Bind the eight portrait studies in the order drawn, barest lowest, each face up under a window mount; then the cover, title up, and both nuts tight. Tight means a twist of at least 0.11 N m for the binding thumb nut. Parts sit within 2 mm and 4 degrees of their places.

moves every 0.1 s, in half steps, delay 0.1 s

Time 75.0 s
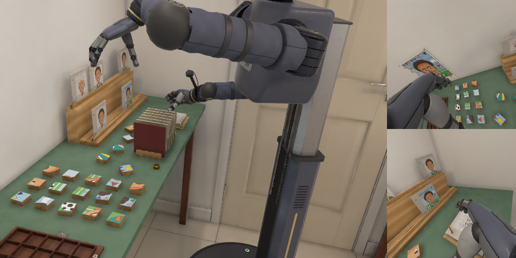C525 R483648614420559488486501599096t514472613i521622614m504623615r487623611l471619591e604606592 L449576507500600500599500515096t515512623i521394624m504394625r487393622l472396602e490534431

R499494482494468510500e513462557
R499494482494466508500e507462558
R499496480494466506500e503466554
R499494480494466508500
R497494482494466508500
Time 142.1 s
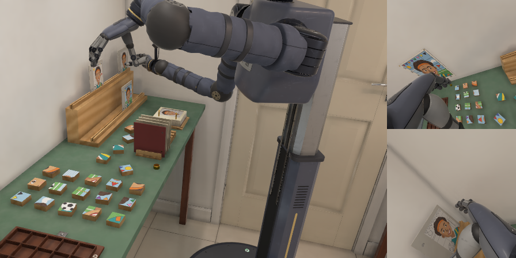C525 R433619684404511524524499597096t514471613i521622614m504623615r488623611l471619591e534624600 L448576507500600500599500515096t515512623i521394624m504394625r487393622l472396602e490534431

hold
R502498500500500502500
R502498500
hold
R496500500
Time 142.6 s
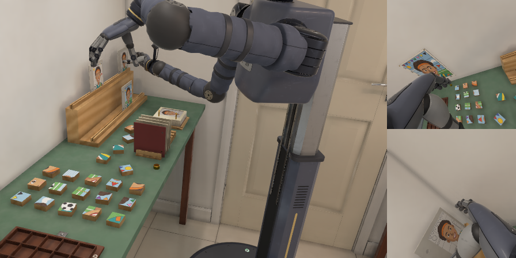C525 R432618685403507525525500597096t514472613i521622614m504623615r488623611l471619591e532624599 L449576507500600500599500515096t515512623i521394624m504394625r487393622l472396602e490534431

R484504503
R472506507498502500500
R466508508
R466508508
R474506507e468488500
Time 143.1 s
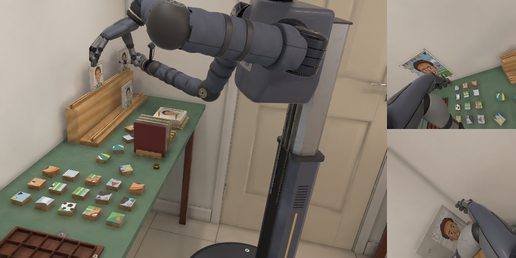C525 R425620687403507525525500597096t514471613i521622614m504623615r488623611l471619591e522621597 L448576507500600500599500515096t515512623i521394624m504394625r487393622l472396602e490534431

R482502503
R492500502
R498500502
hold
R500498500t501504503i500495504m500496503r500496503l501497503
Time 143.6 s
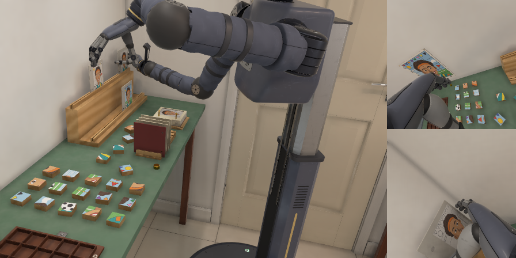C525 R422620688404507525525500597096t514472613i521622614m504623615r488623611l471619591e519620597 L448576507500600500599500515096t515512623i521394624m504394625r487393622l472396602e490534431

Rt501505504i500494504m500495504
Ri500494504r500496503l500496504
Rt500502501i500494504m500495503r500495503l500495504
Rt500497497i500495503m500495503r500496503l500495504
Ri500499500m500495503r500496503l500495504
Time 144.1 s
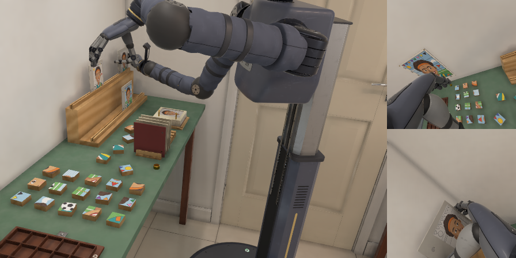C525 R422620688404507525526500597096t515475616i521615619m504615620r488616616l472612597e520620597 L449576507500600500599500515096t515512623i521394624m504394625r487393622l472396602e490534431

Rm500496503r500496503l500495504
Ri500501499m500496503r500495503l500495503
Rm500495503r500494503l500494504
Rm500494503r500499500l500495503
Rt500501501m500499500r500499500l500500501
